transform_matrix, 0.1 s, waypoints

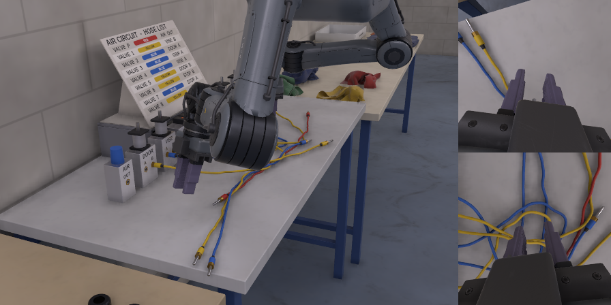R 305 -379 109, 13 -32 -94, -93 -38 0, 30. L 296 200 108, 15 31 -94, 90 -45 0, 29. Base. Camera -253 1106 625, 40 -83 -38, -91 -42 -3
right matrix: 0.354 -0.927 0.127 0.305 -0.871 -0.376 -0.316 -0.379 0.341 0.001 -0.940 0.109; gripper: 0.030
left matrix: 0.418 0.895 0.155 0.296 0.840 -0.446 0.309 0.200 0.345 0.001 -0.938 0.108; gripper: 0.029
base: 0.000 0.000 0.000

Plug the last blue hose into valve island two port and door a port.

right matrix: 0.205 -0.976 0.073 0.280 -0.918 -0.218 -0.333 -0.385 0.341 0.001 -0.940 0.104
left matrix: 0.281 0.954 0.105 0.270 0.895 -0.300 0.329 0.227 0.345 0.001 -0.938 0.103
base: 0.001 0.000 0.001
